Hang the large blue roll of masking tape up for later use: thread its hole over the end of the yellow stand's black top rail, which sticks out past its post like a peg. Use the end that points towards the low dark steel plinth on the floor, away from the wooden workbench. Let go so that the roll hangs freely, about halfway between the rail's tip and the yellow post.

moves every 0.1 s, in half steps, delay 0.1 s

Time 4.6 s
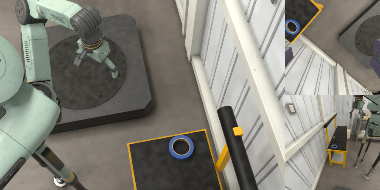C563 R450760411500600500418500558120e390744462

hold
R510510495500498500500
R523528489497494500500
R542550483496490502500e529508507
R558568480496486502500e556526518
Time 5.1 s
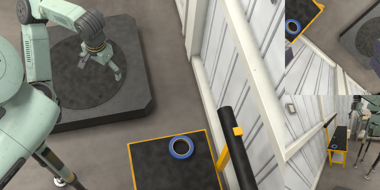C563 R453764410500600499417501555120e391744462

R567580476494482500500e577544525
R568584472494482500500e575544521
R568584472496482499500e566536513
R566582471494484497500e570544512
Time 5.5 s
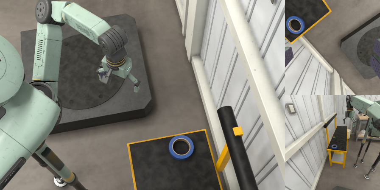C563 R467782405498600495411501545120e405751466

R566582471493484499500
R569584471493482499500e562540502
R568582472496482499500e570556503
R566580474493482499500
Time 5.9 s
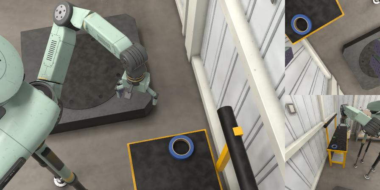C563 R482800398499600491406502533120e419759467

R568584475493482499500
R565586475494482497500
R564588474496482499500
R564590474494482500500
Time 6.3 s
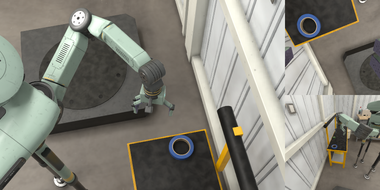C563 R496818393500599487402502520120e432768466

R565592475493480499500
R565592478493480499500
R563594481493480499500
R558596480494478497500
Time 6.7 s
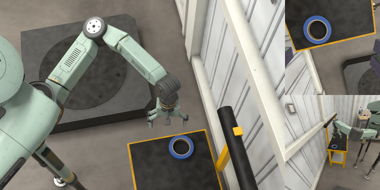C563 R509838388500598482400501506120e443777462

R553600480494478497500
R547600483493476499500
R538600488492476500500
R529604491490474499500
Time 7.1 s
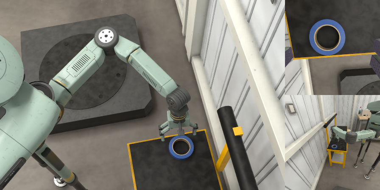C563 R520859384503597478401501489120e451789458

R521588495493478499500
R511566497496482499500
R504536498497490497500
hold
